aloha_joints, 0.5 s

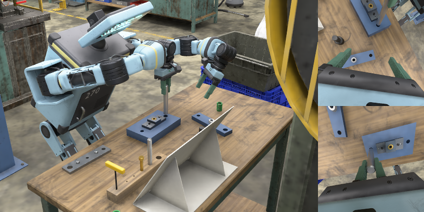R joints 137 -6 -89 82 -72 91 -88, 416 120 170, 0 0 -100, -6 -100 0, 22. L joints 122 40 -81 71 119 -105 -94, 546 237 159, -34 -37 -86, -74 67 0, 110. Torso joints 381. Base. Camera 1330 -1248 940, -51 73 -46, 82 57 -1
[2.129, 0.698, -1.414, 1.236, 2.082, -1.840, -1.647, 1.00, 2.390, -0.107, -1.559, 1.440, -1.261, 1.589, -1.535, 0.20, 0.381, 0.000, 0.000, 0.000]

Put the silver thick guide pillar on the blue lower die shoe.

[2.129, 0.699, -1.414, 1.237, 2.082, -1.840, -1.647, 1.00, 2.382, -0.106, -1.563, 1.446, -1.266, 1.583, -1.532, 0.00, 0.381, 0.000, 0.000, 0.000]
